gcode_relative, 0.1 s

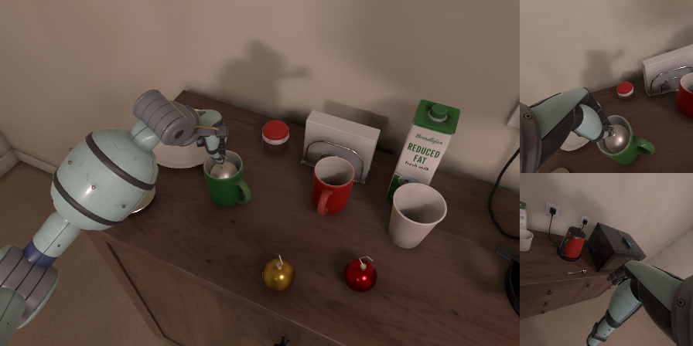R 454 6 1259, 0 0 -100, 100 0 0, 96, tips 15 -12 123, 21 106 124, 4 106 125, -13 107 122. L 390 701 981, 15 -8 -99, -44 -90 0, 0, tips 15 -41 124, 17 -51 125, 6 -44 66, -10 -42 59. Camera 302 171 1561, 19 61 -77, 95 -33 -2

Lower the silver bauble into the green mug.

T2 G91 G1 X0.8 Y0.1 Z-6.8
